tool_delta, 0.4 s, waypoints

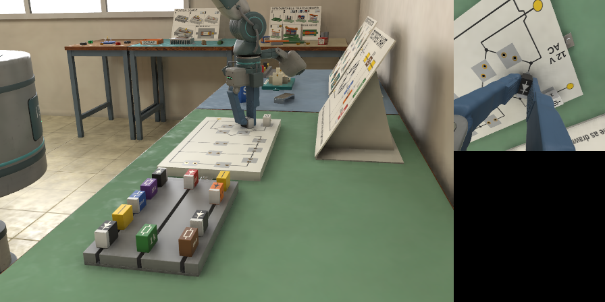R 55 321 1200, 1 100 1, 84 -2 54, 17. Base. Camera 356, -1 32 95, 100 2 0

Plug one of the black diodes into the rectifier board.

R500499499500500500515 B500500500
